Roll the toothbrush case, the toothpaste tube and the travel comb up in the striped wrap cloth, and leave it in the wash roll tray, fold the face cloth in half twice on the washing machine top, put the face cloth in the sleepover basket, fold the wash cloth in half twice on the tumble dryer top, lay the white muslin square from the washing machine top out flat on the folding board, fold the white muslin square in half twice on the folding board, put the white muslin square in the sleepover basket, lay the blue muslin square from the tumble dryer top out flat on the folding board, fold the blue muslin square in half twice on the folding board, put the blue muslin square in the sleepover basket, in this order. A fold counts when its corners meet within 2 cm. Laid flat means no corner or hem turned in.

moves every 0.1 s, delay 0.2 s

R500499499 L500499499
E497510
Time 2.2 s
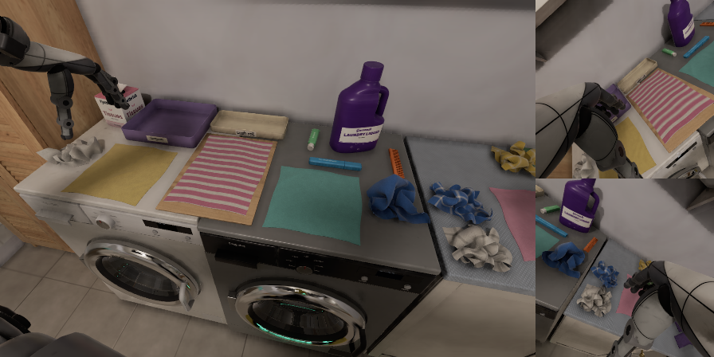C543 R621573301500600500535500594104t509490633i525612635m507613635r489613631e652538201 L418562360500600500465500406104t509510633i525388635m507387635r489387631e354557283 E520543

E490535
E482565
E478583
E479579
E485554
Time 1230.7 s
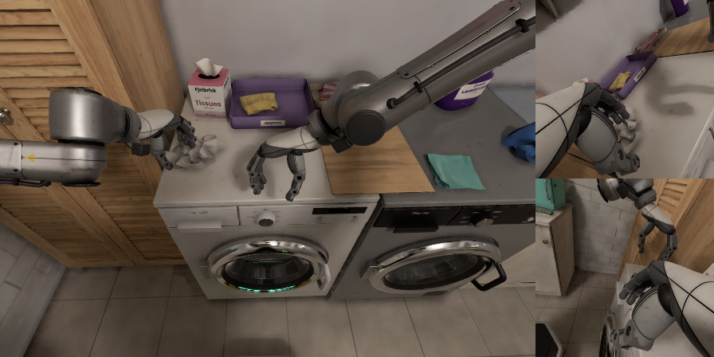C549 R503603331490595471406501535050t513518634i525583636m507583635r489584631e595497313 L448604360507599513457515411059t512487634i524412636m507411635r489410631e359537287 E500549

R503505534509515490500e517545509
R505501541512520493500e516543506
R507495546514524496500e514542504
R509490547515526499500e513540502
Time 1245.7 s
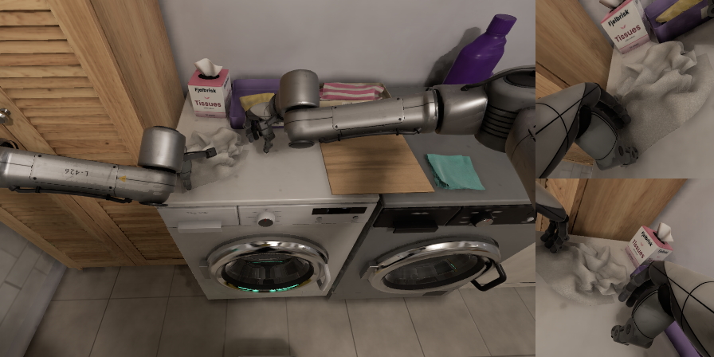C549 R494617385497600504440495580040t514523634i525579635m507578635r489579632e593552327 L445632366500600501536501407038t514477634i525423635m506423635r489423631e375557307 E500549

Lt501482496i499509498m500505499r500502500
L500502500501500500500t500488496i499507498m500505499r500504500
Lt499494499i500505500m500504500r499504500
L500501498501500500500t499498500r499504500
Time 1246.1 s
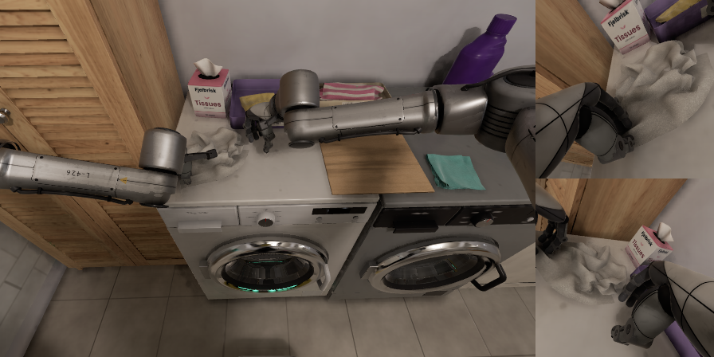C549 R494617385497600504440495580040t514523634i525579635m507578635r489579632e593552327 L445632366499600502536502407011t517458630i524433633m506429633r489428631e375557307 E500549

L500502498t498501501i500501501m500502501r500503500
Lt498504502i500499501r500504500
Lt498506502m500501501
Lt498506502i501497501r500503500
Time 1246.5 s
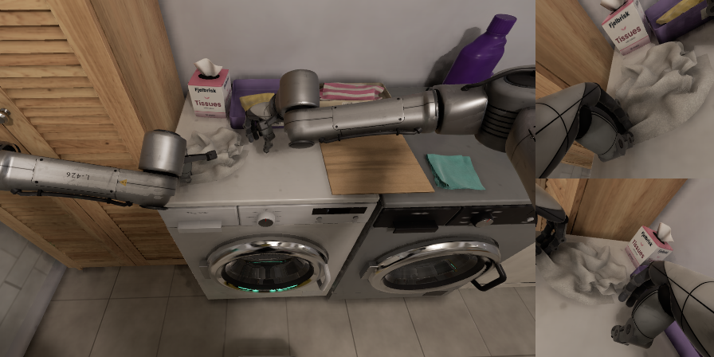C549 R494617384497600504440495580040t514523634i525579635m507578635r489579632e593552327 L445632366500600503536503407005t518456630i524437633m506433633r489433631e375558307 E500549

Lt498506502
Lt498506502i501497501m500499501
Li500497501
Lt499506502
Lt499505502
L500503499501499501500i500499501
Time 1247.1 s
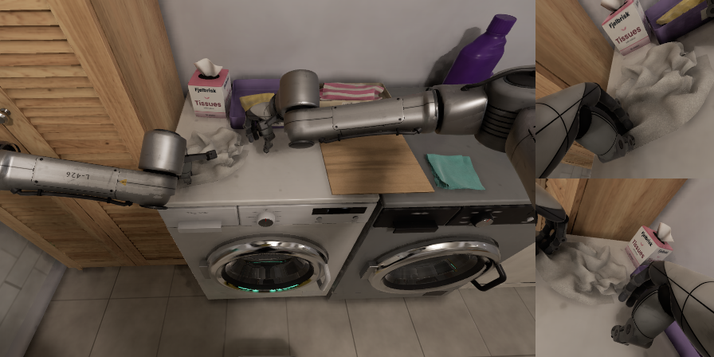C549 R494617385497600504440495580040t514523634i525579635m507578635r489579632e593552328 L445632366500600503536503407010t517460632i524435634m506434634r489437631e375558307 E500549

Lt499499500i500502500m500501500
L500503498501500501500t500492497i500507498m500504499r500501500
Lt500489497i499508498m500505499
Lt500492497r500501500
Lt499496499r500502500
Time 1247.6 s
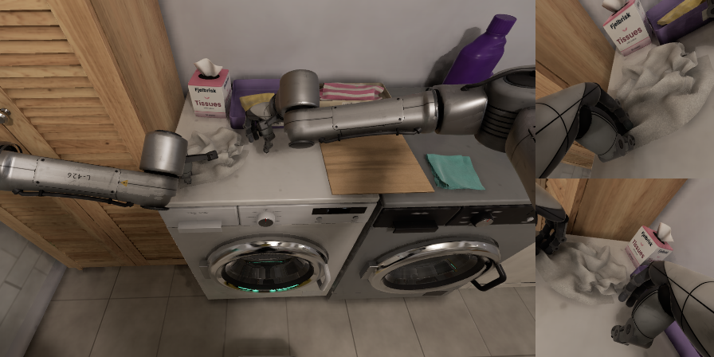C549 R494617385497600504440495580040t514523634i525579635m507578635r489579632e592552328 L445632366499600504537504407006t517458632i524437634m506435634r489437631e375558307 E500549

Lt499498500i500502500
Lt499500500i501500500
Lt499502501m500500501r500502500
L500502499t499499500i500501500
Lt500493498i499505499m500502500
Lt500489496i499507498m500503499
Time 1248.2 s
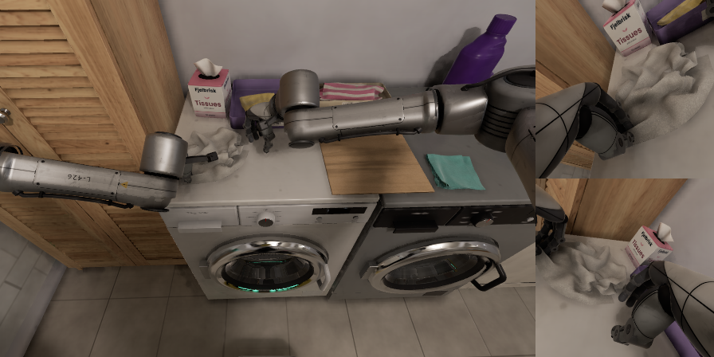C549 R494617385497600504440495580040t514523634i525579635m507578635r489579632e593552327 L445632366499600505537505407000t518455632i524439634m506439634r489441631e375558307 E500549

Lt500489496m500503499
Lt500489496i499507498m500503499r500501500
Lt500489496
Lt500488495i499508497r500501500
Lt501488495m500503499r500501500
Lt501488495
R498501502502501501500 Lt500488495
R491505508507504504500 Lt500488495
R485508512511506507500 Lt500488495
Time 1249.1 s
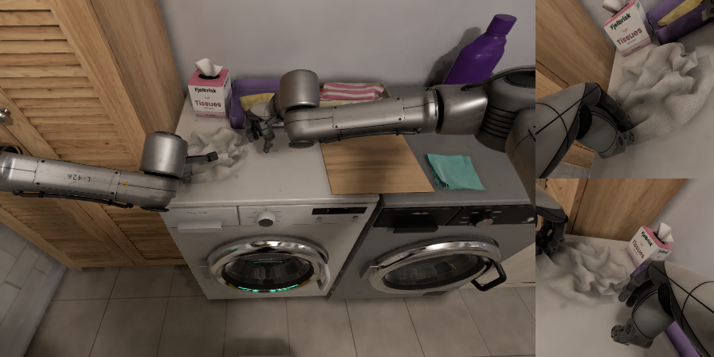C549 R494617385497600504440495580040t514523634i525579635m507578635r489579632e593552327 L445632366499600505537505407000t518454632i524440634m506441634r489442631e375558307 E500549

R482509514512506508500 Lt500488495
R481509515513506508500 Lt500488495
R481510515513507508500 Lt500488495
R483513512512506507500 Lt500488495
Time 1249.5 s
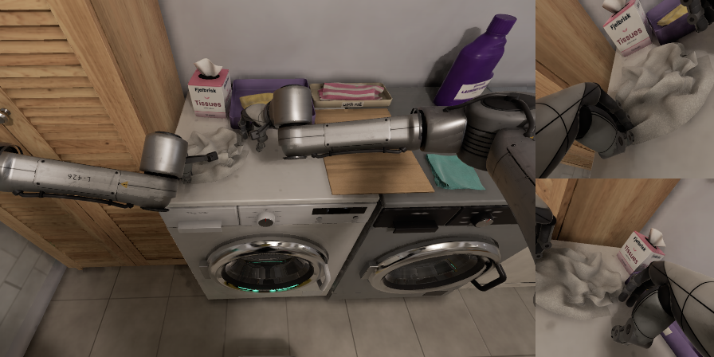C549 R489619390490598517447480582040t514523634i525579635m507578635r489579632e590564327 L444632366499600505537505407000t518454632i525440634m506441634r489443631e375558307 E500549

R488519508508503505500 Lt500488495
R493520504e489522495 Lt500488495
R497512501e493509499 Lt500488495
Lt500488495
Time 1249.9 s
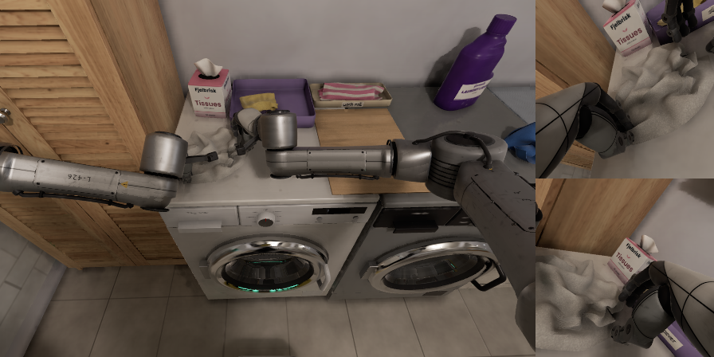C549 R482625396483593532455464582040t514523634i525579635m507578635r489579632e583580324 L445632366499600505537505407000t518454632i525440634m506441634r489443631e375558307 E500549

Lt500488495
Lt500488495
Lt500488495
Lt500488495
R500499500 Lt500488495
Lt500488495
Lt500488495
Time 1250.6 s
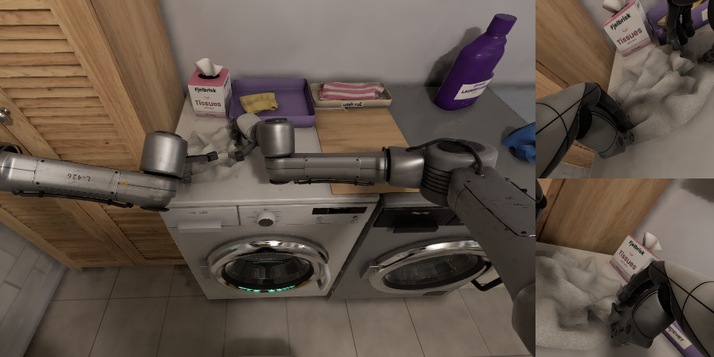C549 R480628397482593533456463581040t514523634i525579635m507578635r489579632e582582324 L445632366499600505537505407000t518454632i525440634m506441634r489443631e375558307 E500549

Lt500488495
Lt500488495
Lt500488495
R500500499 Lt500488495
R500502500 Lt500488495
R500502500 Lt500488495
R500502500 Lt500488495
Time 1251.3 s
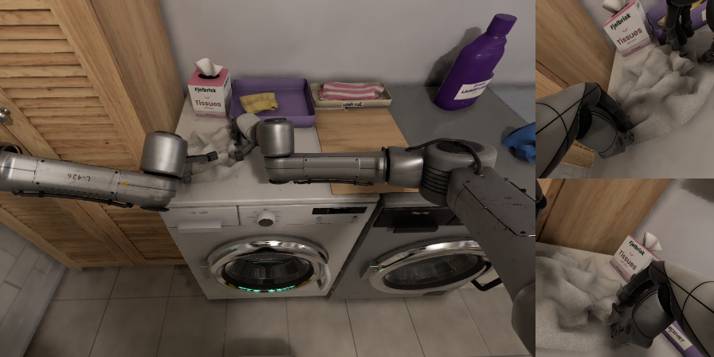C549 R480628397482593533456463581040t514523634i525579635m507578635r489579632e582582324 L445632366499600505537505407000t518454632i525440634m506441634r489443631e375558307 E500549

Lt500488495
R501501499 Lt500488495
L500502499500500500500t500488495
Lt500488495
Lt500488495
Rt500498500 Lt500488495
Lt500488495
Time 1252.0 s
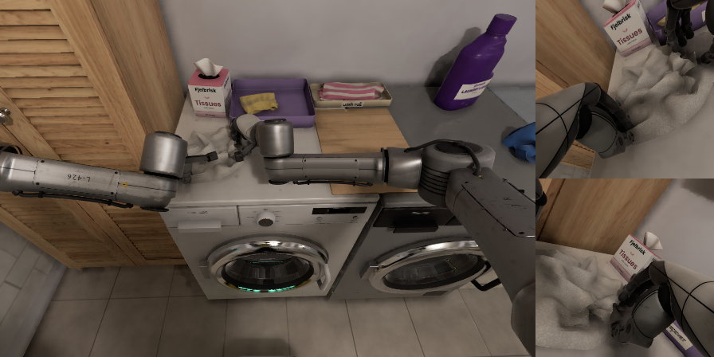C549 R480629397482593533456463581039t514524634i525579635m507578635r489579632e581583324 L445632366499600505537505407000t518454632i525440634m506441634r489443631e375558307 E500549

Rt500497500 Lt500488495
Lt500488495
Lt500488495
R501501499500501500500 Lt500488495
R505501497500502500500 Lt500488495
R509502494499503500500t499497501 Lt500488495
R512502493499505499500t499496501 Lt500488495
R513501493499505499500 Lt500488495
R514501492499505499500t499494501 Lt500488495
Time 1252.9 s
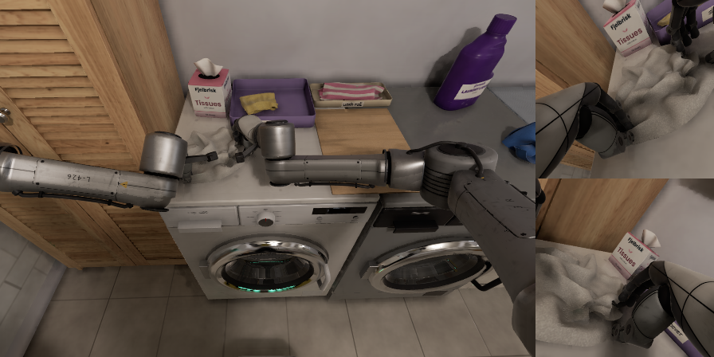C549 R482629396484593533458463583037t514525634i525579635m507578635r489579632e583583324 L445632366499600505537505407000t518454632i525440634m506441634r489443631e375558307 E500549

R514502492498505499500 Lt500488495
R513502493498505500500t499494501 Lt500488495
R513502493499505500500 Lt500488495
R513502492499505499500t499493500 Lt500488495
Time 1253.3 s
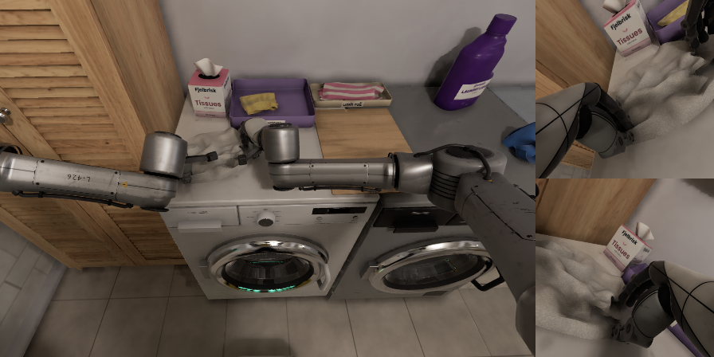C549 R487629393487594532464466587038t514525634i525579635m507578635r489579632e586584322 L445632366499600505537505407000t518454632i525440634m506441634r489443631e375558307 E500549

R512502490498505499500 Lt500488495
R510502489498506499500t499493500 Lt500488495
R508502487499506499500 Lt500488495
R506502486499506499500t499494501 Lt500488495
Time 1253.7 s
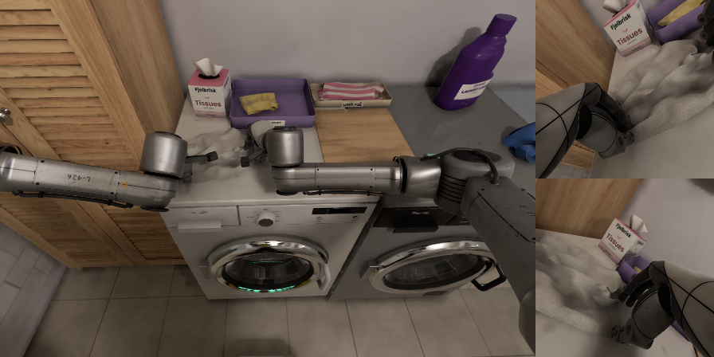C549 R492629389490595531470468590040t514523634i525579635m507578635r489579632e589585321 L445632366499600505537505407000t518454632i525440634m506441634r489443631e375558307 E500549

R507502486498506499500 Lt500488495
R507502487498506499500 Lt500488495
R507502487499507500500 Lt500488495
R506502486499507500500t499495501 Lt500488495
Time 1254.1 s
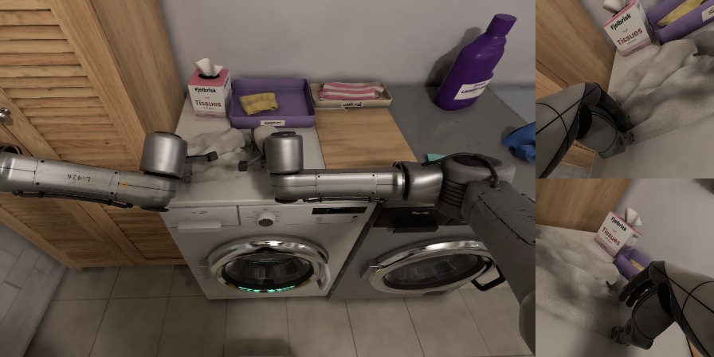C549 R495629384493595529478470593040t514522634i525579635m507578635r489579632e589587320 L444632367499600505537505407000t518454632i525440634m506441634r489443631e375558307 E500549

R506502486498506499500 Lt500488495
R505502491499504499500 Lt500488495
R503502496 Lt500488495
Lt500488495
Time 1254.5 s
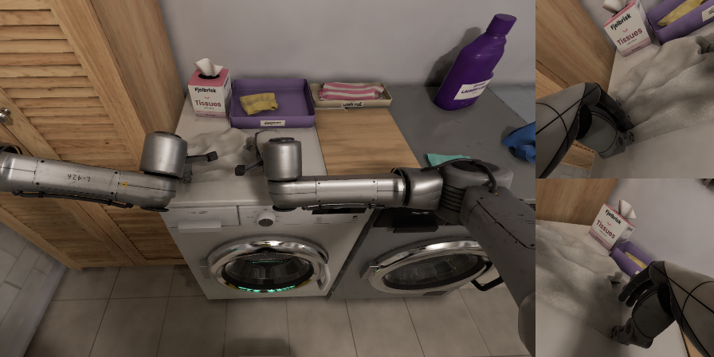C549 R497629379496596528486472595040t514523634i525579635m507578635r489579632e590589319 L444632367499600505537505407000t518454632i525440634m506441634r489443631e375558307 E500549

Lt500488495
Lt500488495
Lt500488495
R501502499499497500500 Lt500488495
R500502499498494499500 Lt500488495
R499503499498492499500t499494500 Lt500488495
